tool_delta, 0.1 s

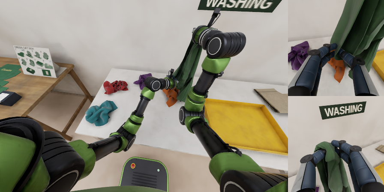R 302 189 545, 49 17 86, 87 0 -50, 0, tips 0 -15 143, 12 -3 144, -12 -4 145. L 204 480 531, 43 42 80, 88 0 -47, 0, tips 0 6 146, 12 -5 147, -12 -3 147. Base. Head 8 52. Camera 760, 0 79 61, 100 0 0

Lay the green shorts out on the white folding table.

R503500499500500500500t500525486i500482489m500480487 L503500499500500500501t500468478i500526485m500526484 B500500500
